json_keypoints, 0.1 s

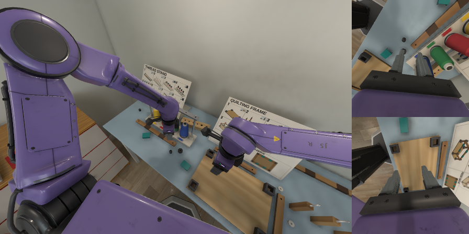R 320 -80 1031, 0 0 -100, 97 -26 0, 58. L 424 160 957, 0 1 -100, 95 31 0, 33. Base. Camera 124 25 1492, 61 21 -76, 32 -95 0
{"right": {"points": [320.0, -79.6, 1151.4, 282.2, -69.5, 1031.4, 357.8, -89.9, 1031.4]}, "left": {"points": [424.1, 159.0, 1076.7, 449.0, 168.0, 956.7, 398.6, 151.5, 956.8]}, "base": [0.0, 0.0, 0.000]}

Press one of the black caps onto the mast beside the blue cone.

{"right": {"points": [319.9, -80.2, 1151.4, 282.1, -70.0, 1031.4, 357.6, -90.3, 1031.4]}, "left": {"points": [404.7, 152.8, 1021.0, 431.0, 163.4, 901.0, 378.4, 141.6, 901.0]}}
